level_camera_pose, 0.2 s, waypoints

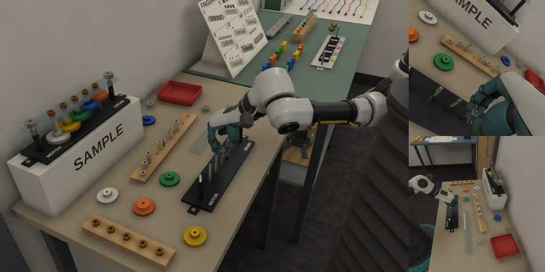R 46 542 678, 0 100 1, -89 -1 47, 3, tips 15 35 124, 24 54 125, 6 53 125, -10 43 56, -22 42 51. Base. Camera 608, 0 59 81, 100 0 0
R512636420500600501411499547003t500500500i500500500m500500500r500500500l500500500 B500500500

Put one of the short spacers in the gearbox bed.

R512637420500600501412499547000t502514495i497491496m500495498
